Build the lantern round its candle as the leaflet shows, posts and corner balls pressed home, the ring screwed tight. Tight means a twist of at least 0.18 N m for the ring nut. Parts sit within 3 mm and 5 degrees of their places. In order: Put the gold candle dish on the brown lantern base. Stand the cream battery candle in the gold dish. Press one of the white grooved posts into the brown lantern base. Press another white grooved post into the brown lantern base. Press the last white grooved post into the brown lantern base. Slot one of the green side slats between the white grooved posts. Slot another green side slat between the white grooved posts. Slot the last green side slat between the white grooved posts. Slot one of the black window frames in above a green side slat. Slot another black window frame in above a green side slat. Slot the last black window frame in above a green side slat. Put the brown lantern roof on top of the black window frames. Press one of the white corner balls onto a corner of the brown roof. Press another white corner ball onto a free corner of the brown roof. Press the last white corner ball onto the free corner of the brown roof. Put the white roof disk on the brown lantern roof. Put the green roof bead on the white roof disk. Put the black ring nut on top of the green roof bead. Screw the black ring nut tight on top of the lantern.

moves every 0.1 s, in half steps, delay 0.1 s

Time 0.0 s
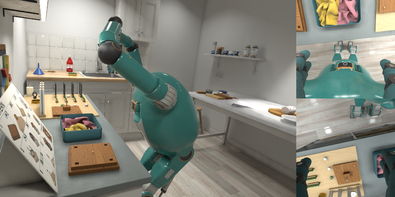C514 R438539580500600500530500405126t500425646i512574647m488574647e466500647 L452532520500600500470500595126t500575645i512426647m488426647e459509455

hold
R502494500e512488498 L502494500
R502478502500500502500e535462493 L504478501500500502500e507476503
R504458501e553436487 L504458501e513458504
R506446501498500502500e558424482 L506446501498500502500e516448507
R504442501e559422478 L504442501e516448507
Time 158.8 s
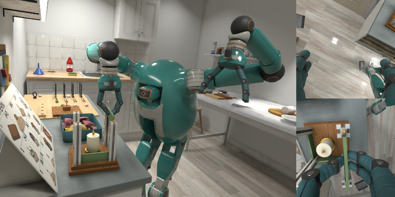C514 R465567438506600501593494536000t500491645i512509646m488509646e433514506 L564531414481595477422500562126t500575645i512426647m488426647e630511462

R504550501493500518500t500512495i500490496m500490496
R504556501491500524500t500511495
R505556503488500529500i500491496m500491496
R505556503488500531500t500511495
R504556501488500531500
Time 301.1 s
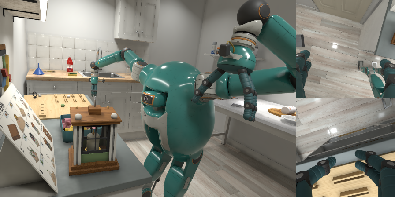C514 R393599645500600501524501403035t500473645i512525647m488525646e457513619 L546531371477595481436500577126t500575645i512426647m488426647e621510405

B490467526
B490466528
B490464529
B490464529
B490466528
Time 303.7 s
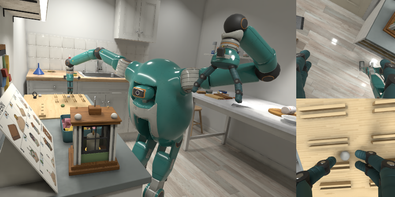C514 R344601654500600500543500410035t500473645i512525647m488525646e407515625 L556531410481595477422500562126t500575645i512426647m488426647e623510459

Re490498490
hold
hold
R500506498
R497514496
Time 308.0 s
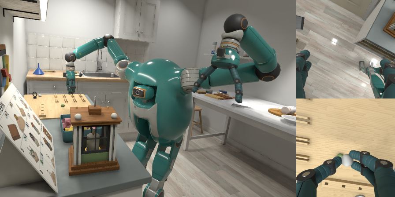C514 R372584582500600501567501426014t500485645i512515646m488517646e422493626 L556531410481596477422500562126t500575645i512426647m488426647e623510459

R548472384498486498500e460520482
R550474384500486498500e446530474
R552476381500486498500e432542465
R550474382498488500500e421556453
R548476384498488500500
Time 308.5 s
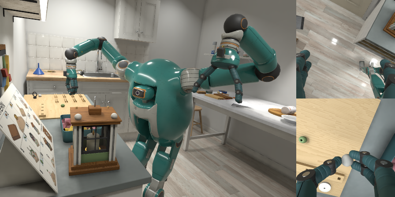C514 R386576550500600500576500435014t500485645i512515646m488517646e405503618 L556531410481595477422500562126t500575645i512426647m488426647e623510459

R548476382500486498500
R548474382500486498500
R548474384500486500500e432566373
R550474382500486500500e450546361
R552474381500486500500
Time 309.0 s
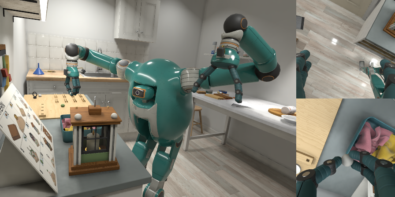C514 R399569518500600500584500445014t500485645i512514646m488517646e385522587 L556531410481595477422500562126t500575645i512426647m488426647e623510459

R552474381500486500500
R550474384498486500500e502492369
R550476384498486498500t500509497m500490497e518466378
R550474382498486500500e529460380
R550476382500486500500e539470382
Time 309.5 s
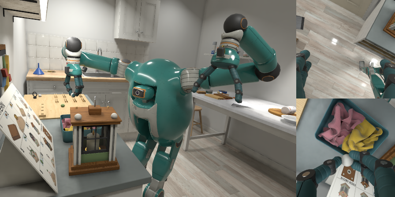C514 R412562485500600500590500457014t500485645i512514646m488517646e387519550 L556531410481595477422500562126t500575645i512426647m488426647e623510459

R548476384500486500500e549466390
R548472384498486500500e560464394
R548474386498486500500
R547474390498486500500
R540482404498488500500
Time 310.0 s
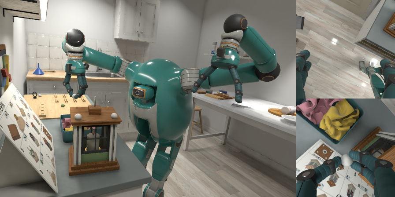C514 R425554454500600501595500469014t500485645i512514646m488516646e404512520 L556531410481595477422500562126t500575645i512426647m488426647e623510459

R530498425498492500500
R519510451496494501500
R506518478
R499518494498500498500
R498512498
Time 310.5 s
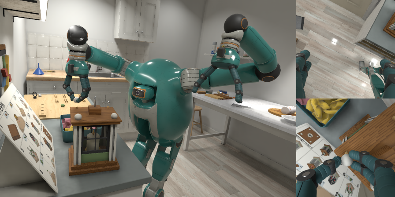C514 R431555439500600500597500475014t500484645i512514646m488516646e413513510 L556531410481595477422500562126t500575645i512426647m488426647e623510459

hold
hold
hold
hold
R501502504
R503504505
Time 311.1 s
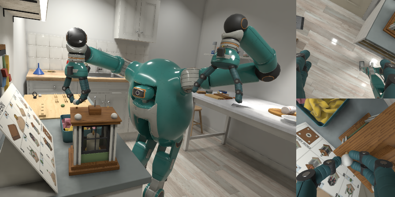C514 R431556439500600500597500474014t500484645i512514646m488516646e413513510 L556531410481595477422500562126t500575645i512426647m488426647e623510459

R503508504
R500510500
R500510500
R500510500
R500510500
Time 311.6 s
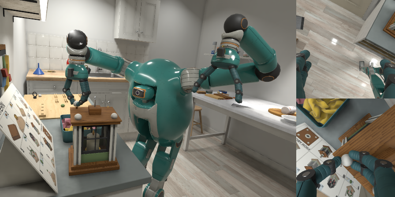C514 R432559440500600500597500474014t500484645i512514646m488516646e412515511 L556531410481595477422500562126t500575645i512426647m488426647e623510459

R500510500
R500512500
R500512500
R500512500
R500514500i500495498m500490496
